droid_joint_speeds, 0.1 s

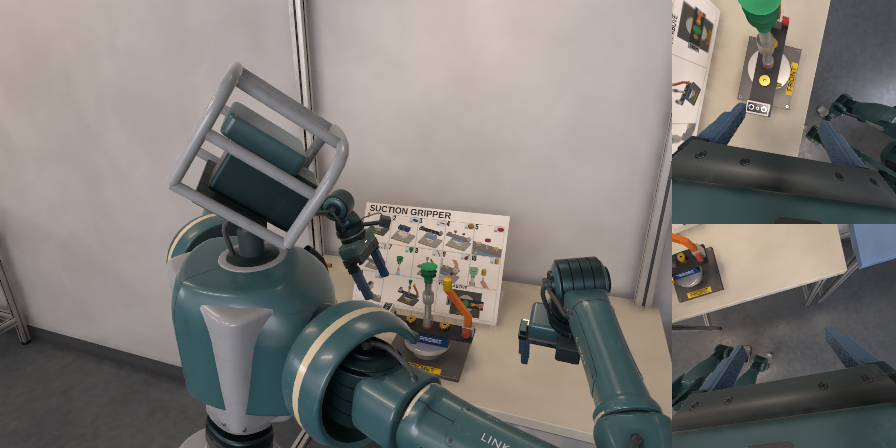R joints 80 81 -62 127 -87 84 18, 398 -300 1103, 34 18 -92, 47 -88 0, 110. L joints 95 66 -93 123 -87 66 -4, 419 189 1034, 21 -35 -91, -87 -50 -1, 101. Torso joints 438. Base. Camera -257 -634 1644, 52 76 -39, 81 -59 -6

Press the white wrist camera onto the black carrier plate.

[0.00, 0.00, 0.00, 0.00, 0.00, 0.00, 0.00, 0.00, 0.22, 0.05, 0.20, 0.50, 0.12, 0.24, 0.55, 0.00, 0.000, 0.000, 0.000, 0.00]
